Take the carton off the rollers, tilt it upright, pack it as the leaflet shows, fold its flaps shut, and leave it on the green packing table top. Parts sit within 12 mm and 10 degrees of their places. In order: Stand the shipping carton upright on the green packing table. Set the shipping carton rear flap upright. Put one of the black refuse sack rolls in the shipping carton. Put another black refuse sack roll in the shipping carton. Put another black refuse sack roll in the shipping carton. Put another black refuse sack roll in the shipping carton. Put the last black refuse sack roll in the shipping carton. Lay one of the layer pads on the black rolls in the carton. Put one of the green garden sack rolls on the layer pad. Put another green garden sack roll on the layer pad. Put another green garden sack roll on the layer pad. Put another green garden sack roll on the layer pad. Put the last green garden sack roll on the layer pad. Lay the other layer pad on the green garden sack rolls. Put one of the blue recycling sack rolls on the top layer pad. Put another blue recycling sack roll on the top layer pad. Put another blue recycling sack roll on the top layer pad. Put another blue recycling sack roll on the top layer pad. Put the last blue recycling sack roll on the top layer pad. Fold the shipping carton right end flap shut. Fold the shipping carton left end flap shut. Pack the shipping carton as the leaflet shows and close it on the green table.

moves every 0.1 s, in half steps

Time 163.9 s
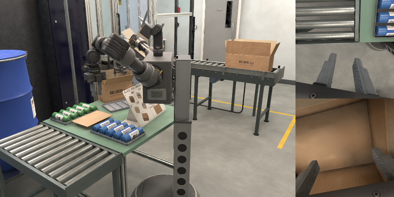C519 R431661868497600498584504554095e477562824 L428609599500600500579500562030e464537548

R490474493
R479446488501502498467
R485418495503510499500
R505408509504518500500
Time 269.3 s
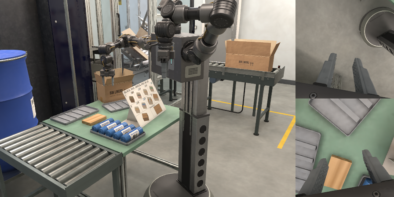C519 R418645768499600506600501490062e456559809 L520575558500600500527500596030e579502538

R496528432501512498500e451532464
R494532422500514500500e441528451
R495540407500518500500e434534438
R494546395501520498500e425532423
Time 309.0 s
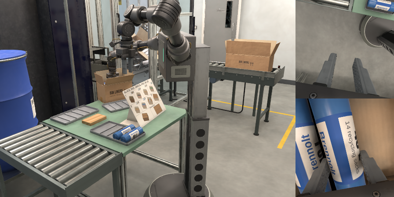C519 R415668850494599509584500554053e467573812 L474575582500600500563500578030e520503541

R475502484500500500510
R490504493500500500506
R498502499
hold
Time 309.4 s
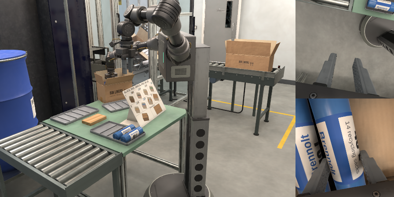C519 R412669848494599509584500555053e464575808 L474575582500600500563500577030e520503541

hold
hold
hold
hold
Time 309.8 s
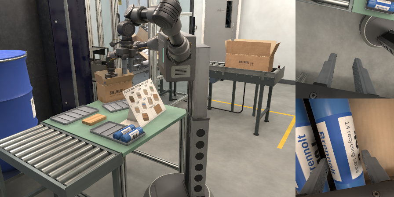C519 R412669848494599509584500555059e464575808 L474575582500600500563500578030e520503541

hold
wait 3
R502498501
hold
hold
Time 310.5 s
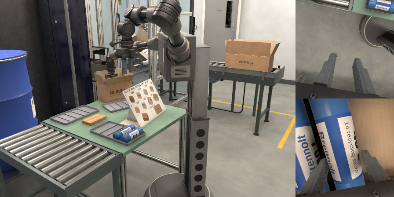C519 R412669848494599509584500555059e464574808 L474575582500600500563500578030e520503541

hold
R503470499
R503438499500500500503
R505408498
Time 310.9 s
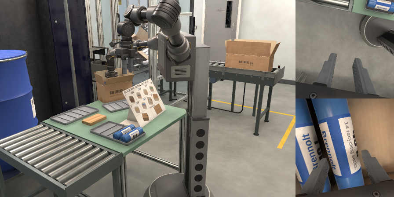C519 R412665848494599509584500555059e466569812 L474575582500600500563500578030e520503541

R508396493500498500500
R513394473500492500500
R516404448498484499500e549426541
R520420423498478499500e551442537
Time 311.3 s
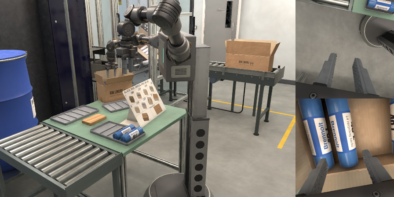C519 R415643843493599509581500559062e475554820 L474575582500600500563500578030e520503541

R523438407499472497500e541458526
R524460396501468498500
R525478390500468500500
R525488384498466499500
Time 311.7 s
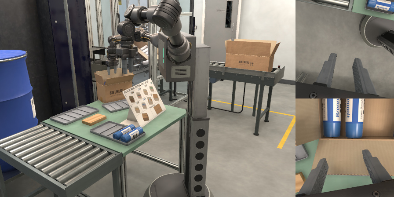C519 R419633823491599508567500574062e483549825 L474575582500600500563500578030e520503541

R526496382499466497500
R526500382499464497500
R526500382498466499500
R528500383498466499500e474490481
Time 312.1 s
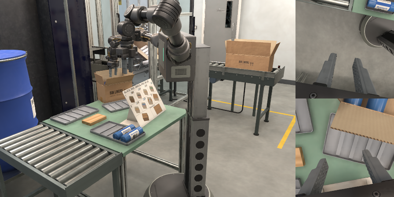C519 R424632800490599506547499588062e482548825 L474575582500600500563500578030e520503541

R528500383496466498500e467482476
R528500383497466496500e458472467
R528500383499466497500e452476462
R525498384498466499500e447482453
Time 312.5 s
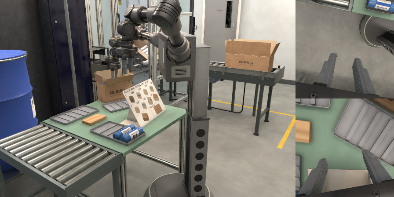C519 R429632780490599503528500596062e474543818 L474575582500600500563500578030e520503541

R524498381498464499500e440486443
R526500382499464497500e436488435
R523500385499466497500e435490430
R519498383498466499500e437488422
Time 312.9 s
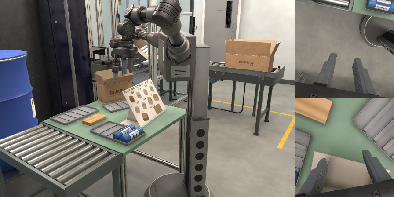C519 R434631757489599501504499600062e461541806 L474575582500600500563500578030e520503541

R517498382498466499500e438488411
R519498383500466500500
R520498386500466500500
R525498386500466500500
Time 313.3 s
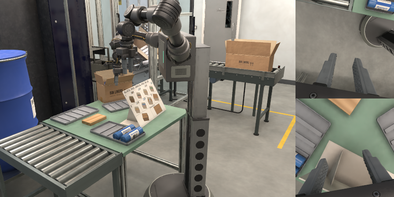C519 R438631730490599498477499597062e449539787 L474575582500600500563500577030e520503541

R531498386498468499500
R539500388498468499500e464492393
R543502390498466499500
R541512393500466500500
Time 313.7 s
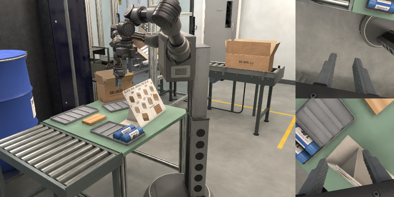C519 R445631707491599495455500589062e441538764 L474574582500600500563500577030e520503541

R539528397500470500500
R537552407500472500500
R532572418498474499500
R526584430497478501500
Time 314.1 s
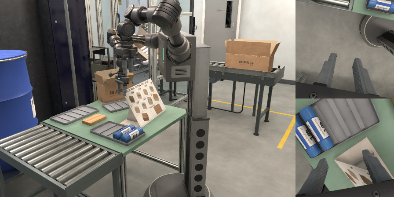C519 R453640688492600494438500578062e437546743 L474575581500600500563500578030e520503541

R522592438497480501500e500576425
R521598441499482502500
R517598444500482500500e511592443
R518600447500482500500
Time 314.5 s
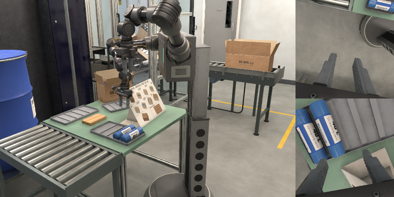C519 R457657677493599493429500570062e438563729 L474575582500600500563500577030e520503541

R517600450499484502500
R514590456499486502500
R511574463499488502500
R506544478
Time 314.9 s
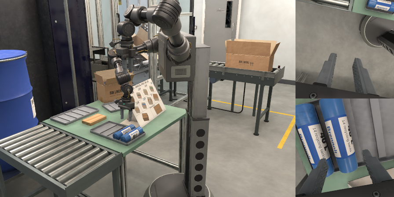C519 R460678666494599492421500561062e443579719 L474575582500600500563500578030e520503541

hold
R499502502498500499500
R499500502
hold
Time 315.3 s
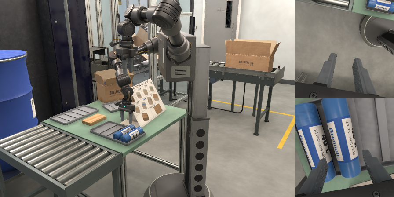C519 R460680665494599491420500560062e443580719 L474575582500600500563500578030e520503541

hold
R500530500
R499560502
R501576503
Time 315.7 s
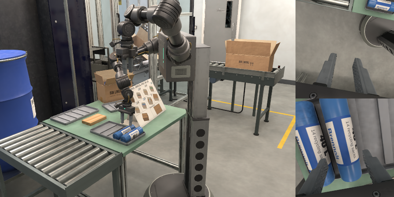C519 R460686665494599492420500560062e445584719 L474575582500600500563500578030e520503541

R499568502
R499552502
R500534500
hold
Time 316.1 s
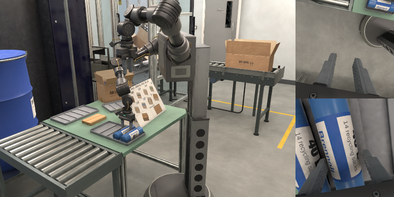C519 R460697665494599492420500560062e448592718 L474575582500600500563500578030e520503541

hold
R500500500
R500500500500500500460
R500500500500500500460
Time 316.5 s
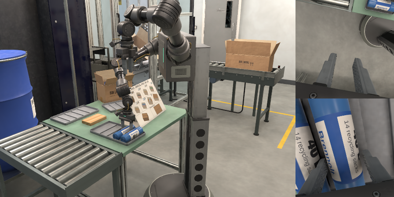C519 R460698665494599491420500560062e448593718 L474575582500600500563500578030e520503541

R500500500500500500460
R500500500500500500490
R500500500500500500490
R500500500500500500490
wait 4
R500472500
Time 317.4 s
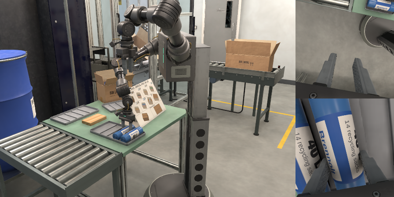C519 R460697665494599492420500560053e448593718 L474575582500600500563500578030e520503541

R500442500
R500410500
R502394501e476422500
R500382500e476410500
